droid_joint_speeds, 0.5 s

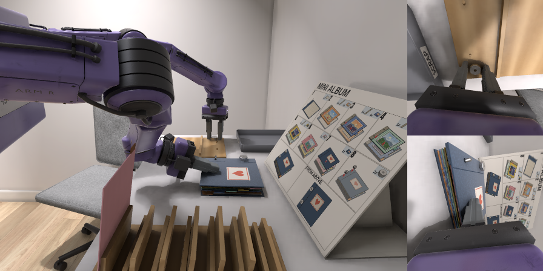R joints 85 -6 55 88 -14 105 3, 543 65 42, 93 -9 -37, 37 -3 93, 0. L joints 99 12 -9 38 29 -72 62, 648 395 24, 0 0 -100, -85 52 0, 34. Torso joints 737. Base. Camera 342 -581 348, 25 92 -30, 97 -26 0

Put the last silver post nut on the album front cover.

[0.00, 0.00, 0.00, 0.00, 0.00, 0.00, 0.00, 1.00, 0.00, 0.00, 0.00, 0.00, 0.00, 0.00, 0.00, 0.79, 0.000, 0.000, 0.000, 0.000]
